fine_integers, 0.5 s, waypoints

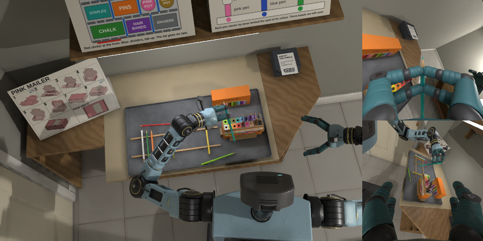R 356 -181 318, 15 88 -45, 87 10 49, 112, tips 19 -66 131, 19 66 131, -19 66 131, -19 -66 131. L 488 114 251, 49 -79 -37, -29 -55 78, 0, tips 19 7 108, 19 -7 108, -19 -7 108, -19 7 108. Base. Camera -169 115 1729, 38 12 -92, 6 -99 -10
35622,-18079,31799,-12965,-19725,-13366,11170,1860,-6581,13073,1857,6619,13063,-1857,6606,13097,-1857,-6594,13122,48759,11405,25067,20257,-108,7261,0,1856,687,10791,1857,-693,10788,-1857,-681,10794,-1857,708,10777,0,0,0

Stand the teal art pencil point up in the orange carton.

35627,-18090,31795,-12966,-19725,-13361,11170,1857,-6582,13074,1857,6613,13069,-1857,6644,13077,-1857,-6628,13064,50166,7564,27490,17538,-6706,13852,0,1855,199,10414,1857,81,10198,-1857,94,10205,-1857,-69,10184,2,-7,1
